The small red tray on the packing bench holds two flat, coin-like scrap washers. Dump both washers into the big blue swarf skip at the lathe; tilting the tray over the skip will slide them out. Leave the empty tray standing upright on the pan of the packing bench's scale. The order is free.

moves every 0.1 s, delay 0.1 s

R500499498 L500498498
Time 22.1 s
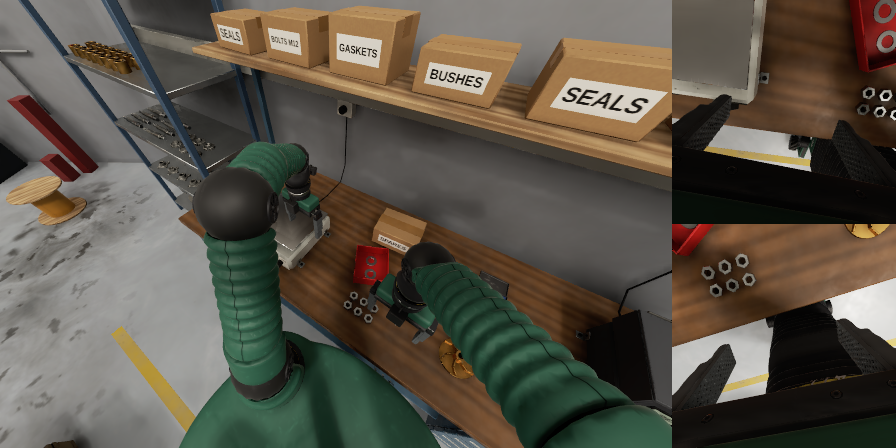C550 R534647290500600500578500438110e542548218 L473653368500600500578500438110e469554296 E538550

hold
hold
Re505500501
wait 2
Re506501502
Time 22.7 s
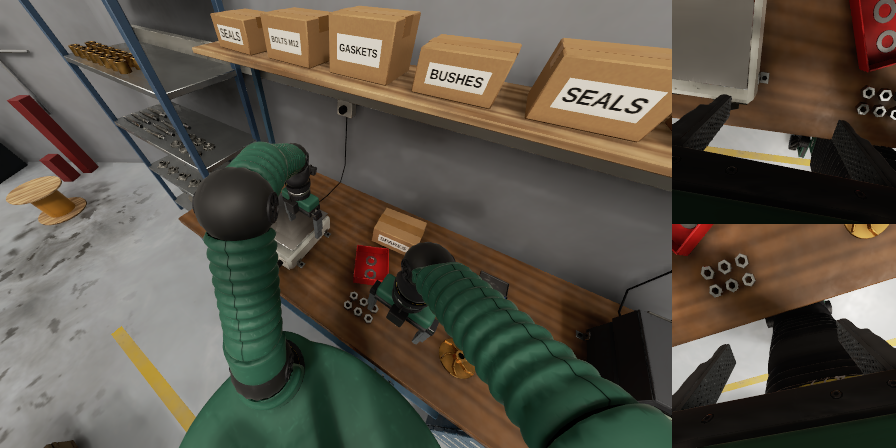C550 R534647290500600500578500438110e544548218 L473653368500600500578500438110e469554296 E538550

hold
R501498499e508500502
Re509500502
R501499500501500500460
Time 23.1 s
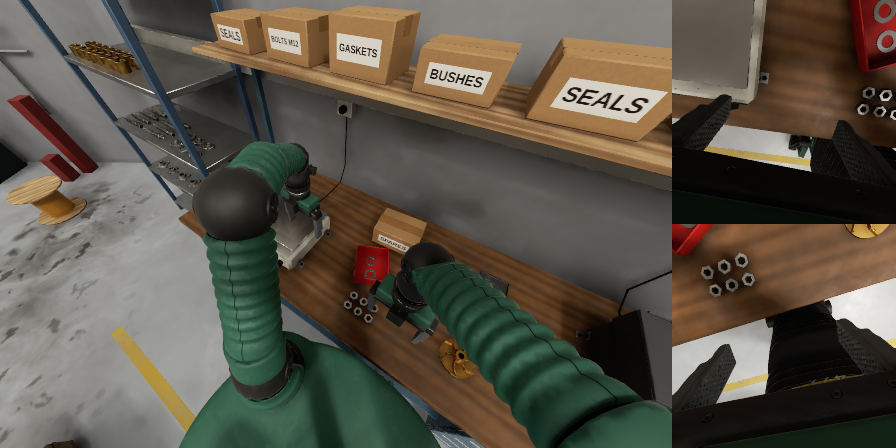C550 R534647290500600500579500438110e546548218 L473653368500600500578500438110e469554296 E538550

R503506507503498499460e511503508 L499499498
R506514517505496498460 L496498497
R509522527508494497468 L492498496
R510527533511493496500 L489499495
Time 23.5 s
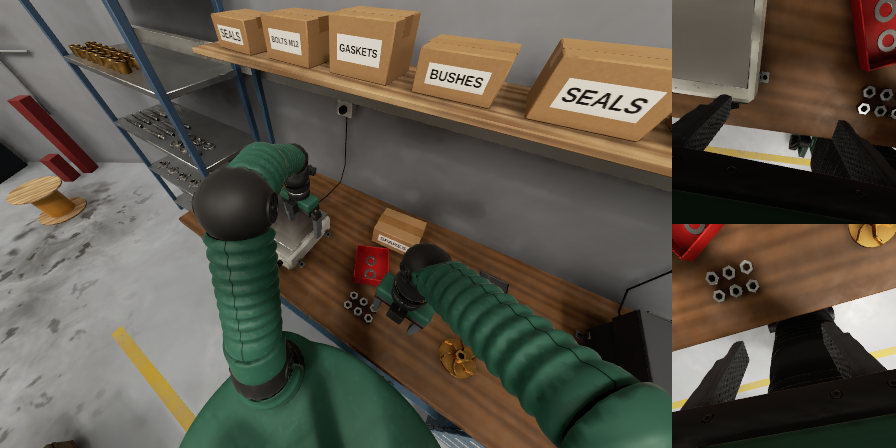C550 R536650294502600503580501440073e551549222 L473653368500600500578500438110e469554296 E538550

R511530537512492495500 L485499493
R512530539513491494500 L482498492
R512531540514491494500 L479497491
R512531540514491495500 L478498490
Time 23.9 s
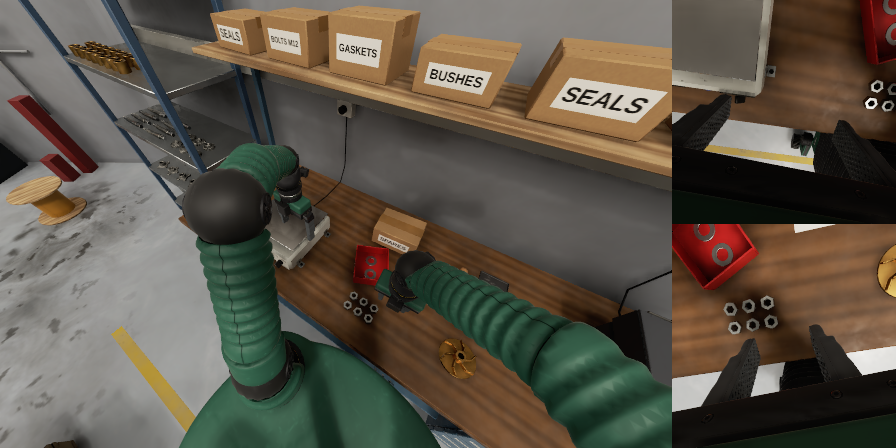C550 R540663309507598519586503450056e556554233 L467653366500600500578500438110e467553294 E538550

R512531540514491495500 L477499490
R513531541514491494500 L477498490
R512530541514491494500 L477498490
R512529540514491494500e485521531 L477498490
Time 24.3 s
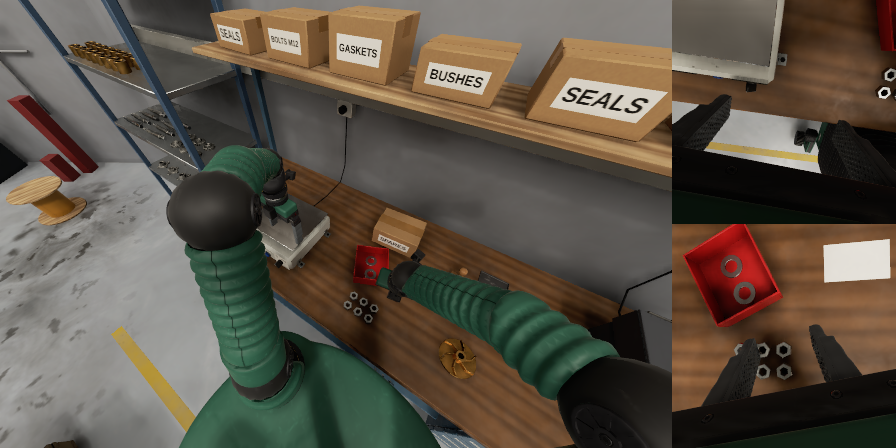C550 R545677327510592537592505462056e557561246 L457653363500600500578500438110e465552292 E538550

R511527537513491494500e492524530 L479499491
R510526534512491495500e503528528 L482498492
R509524532511492495500e516531526 L485498493
R510521531511493496500e526535523 L486498493
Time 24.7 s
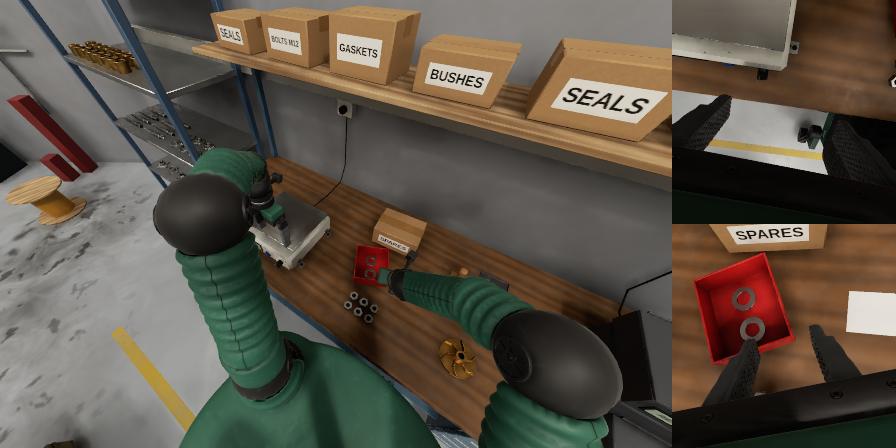C550 R550690343511584553597503475056e555571259 L448653359500600500578500438110e464551290 E538550

R508517528510494497500e527533518 L489498494
R507514523509495497500 L493498495
R504508514506497498500 L496498496
R502502505
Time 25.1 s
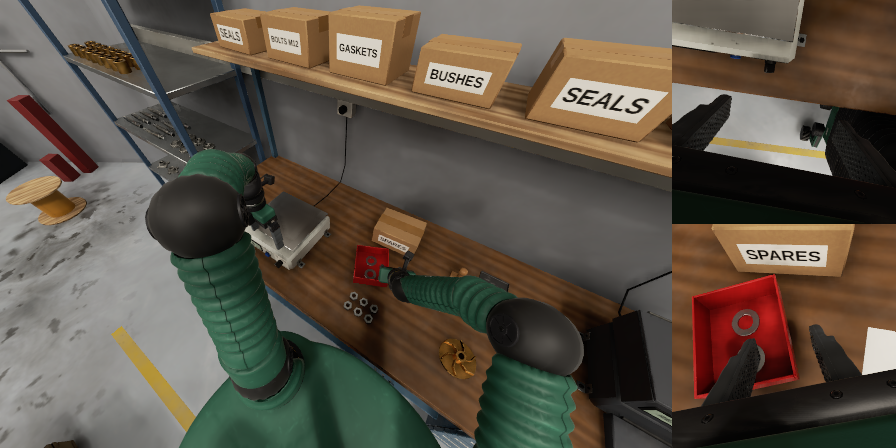C550 R553699355510576564599501484056e564585267 L443653358500600500578500438110e462551289 E538550

R501498501502499499500
hold
hold
hold
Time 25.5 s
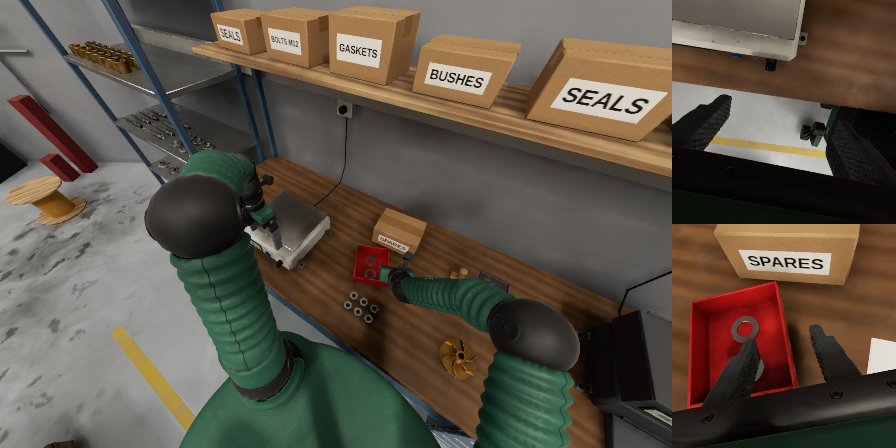C550 R553700357510574566599500485056e566587268 L443653357500600500578500438110e462551289 E538550

hold
R500498497 L501497498
L501497497
hold
R501498498 L500498498
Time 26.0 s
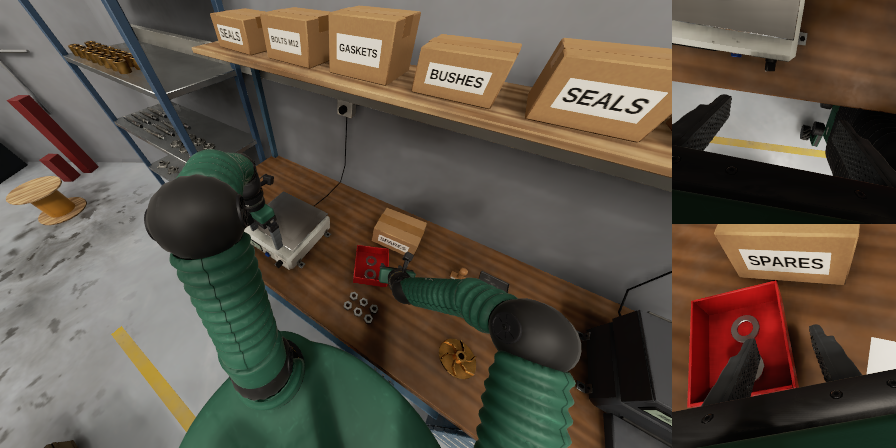C550 R553700356510574566599500485056e566587267 L443653357500600500578500438110e462551288 E538550

hold
hold
R501507506
R502517514
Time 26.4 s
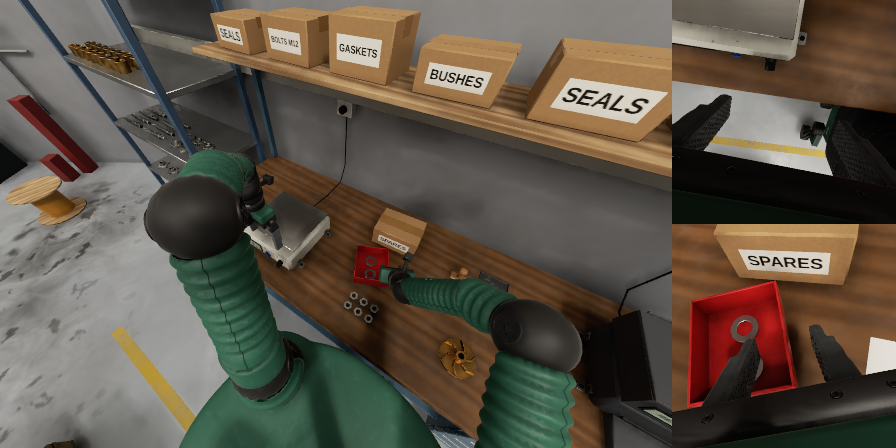C550 R553700356510574566599500485056e566587267 L443653357500600500578500438110e462551288 E538550

R503525520
R504527522500500500500
R504525521
R502522518
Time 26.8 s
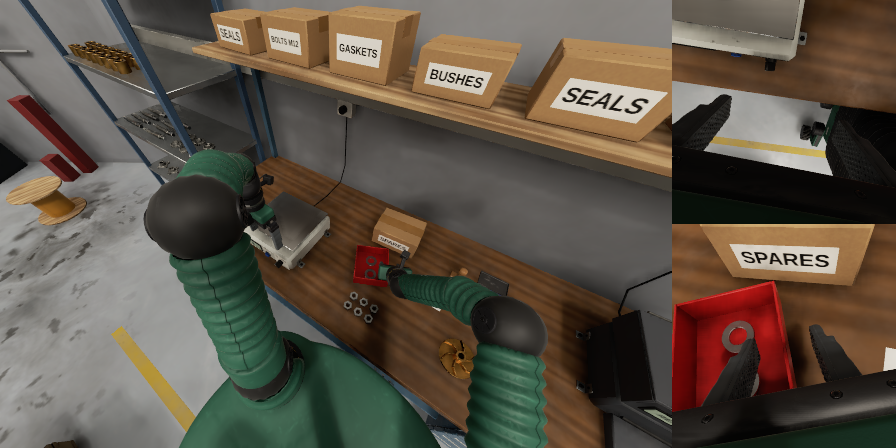C550 R555710364510575566599500485056e565598273 L443653357500600500578500438110e462551288 E538550

R501517514e491523509
R501512510e490517507
R501505505e495510504
hold
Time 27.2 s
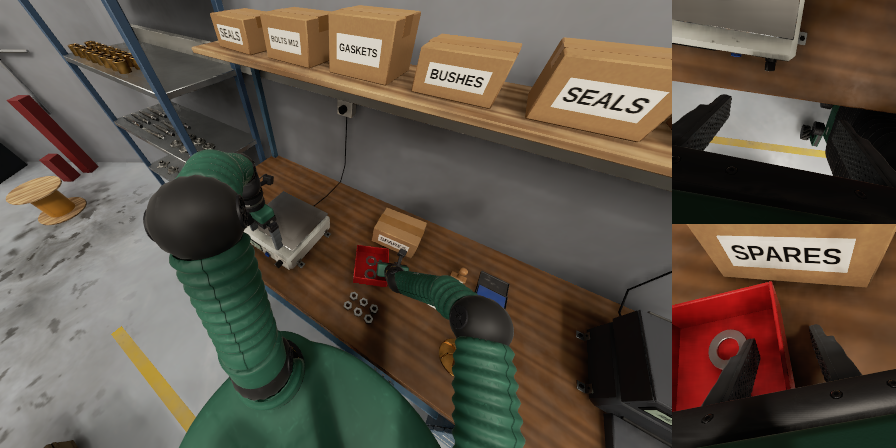C550 R555718371510575566599500485056e562607277 L443653357500600500578500438110e462551288 E538550

hold
hold
hold
R500499499500500500460
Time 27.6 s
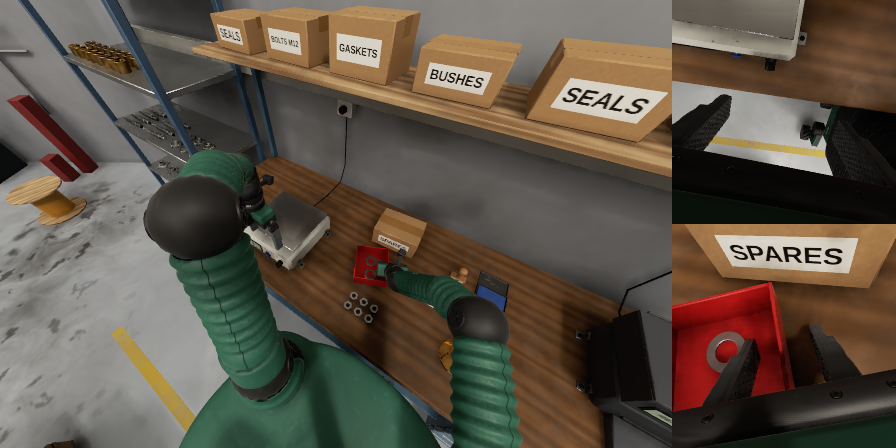C550 R556719372510574566599500485056e562608277 L443653357500600500578500438110e462551288 E538550

R500499499500500500460
R500498498500500500460
R500498498500500500463
hold
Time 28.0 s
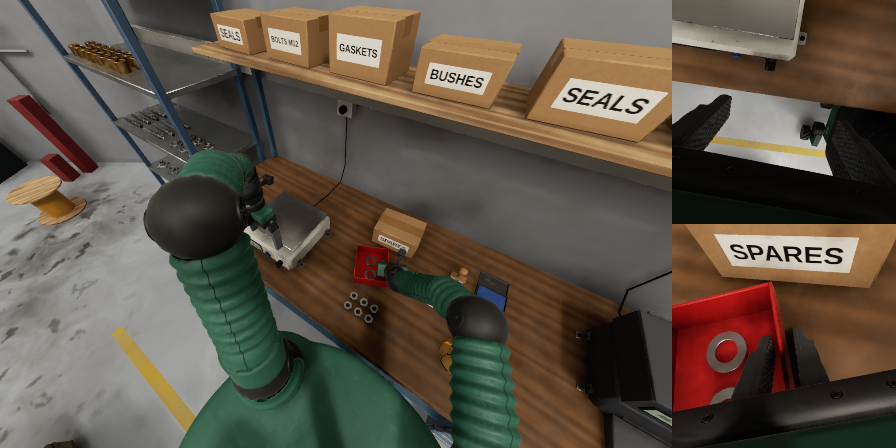C550 R556719372510575566599500485016e562608277 L443653357500600500578500438110e462551288 E538550

hold
R501496498
R501486498
R500473499
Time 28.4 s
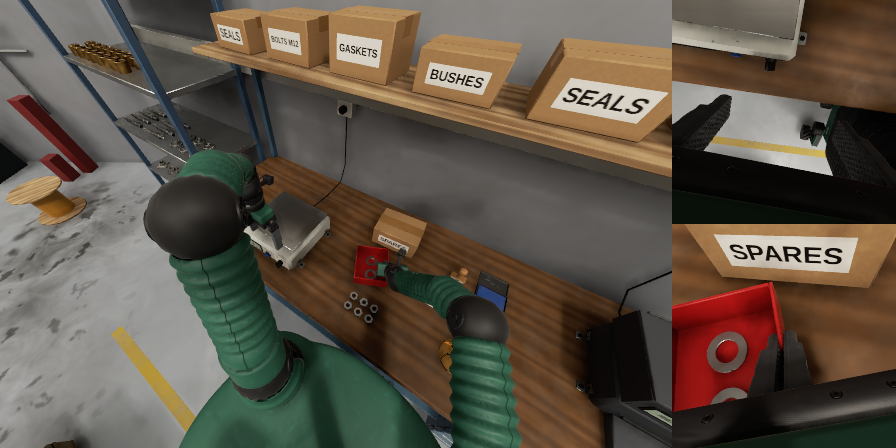C550 R556718371510575566599500485004e562608277 L443653357500600500578500438110e462551288 E538550

R499462499
R500454497
R501449496e483461487
R501448494
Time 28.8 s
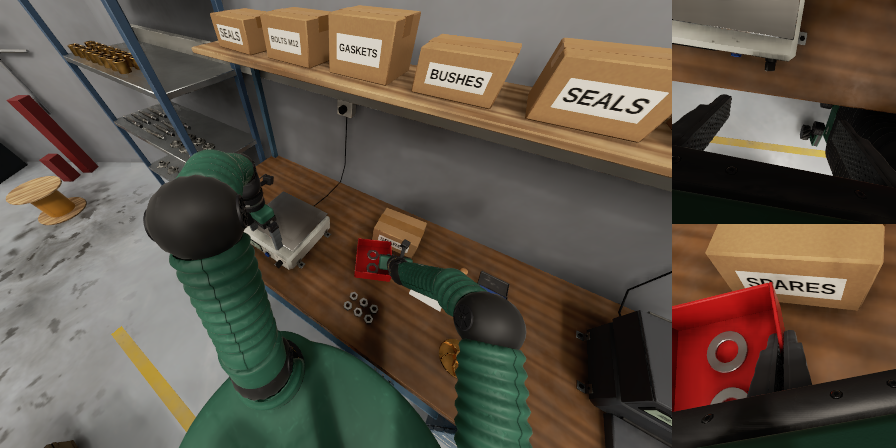C550 R556702371510575566599499486004e559596274 L443653357500600500578500438110e462551288 E538550

R503449490
R504451486e493464478
R505457482e499469478
R507466478e498473479
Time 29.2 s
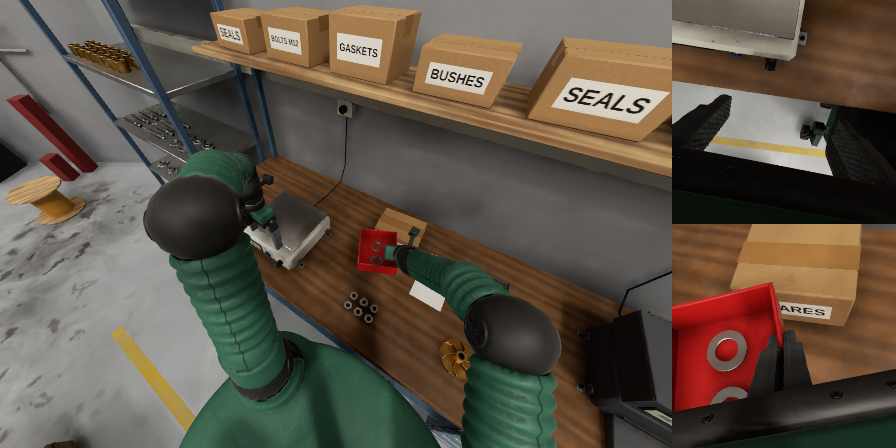C550 R557682367510574566599499486004e554580266 L443653357500600500578500438110e463551288 E538550

R506475478e499479481
R506483481e502485485
R503491487e502492492
Re501497498
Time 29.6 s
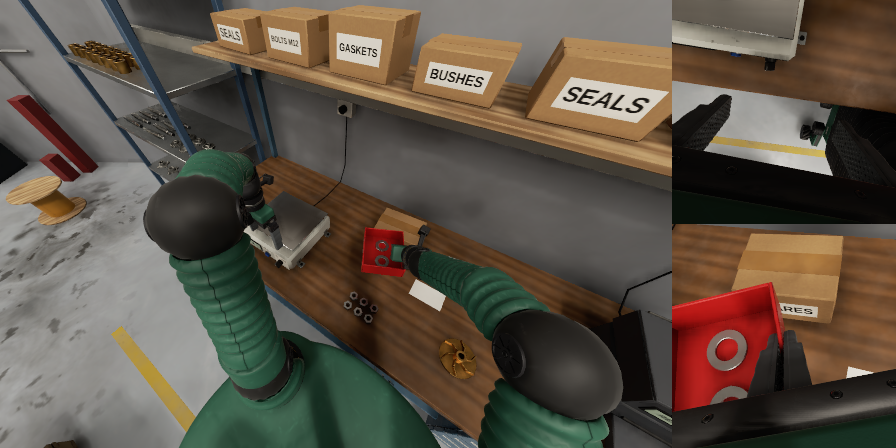C550 R559673360510574566599499485004e554570257 L443653357500600500578500438110e462551288 E538550

R500498498
hold
hold
R504496486501503502500
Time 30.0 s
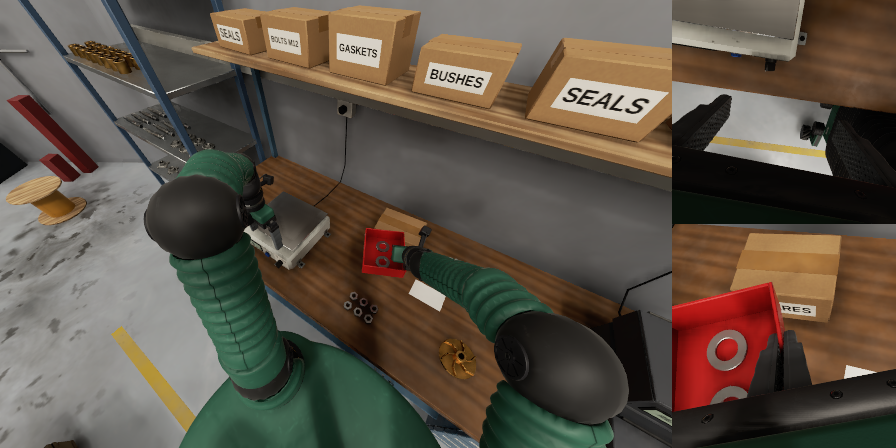C550 R559673360510575566599499485004e554569257 L443653357500600500578500438110e462551288 E538550

R509495474501507502500
R513494464501511501500
R515494458500513501500e499485481
R516494453500514501500
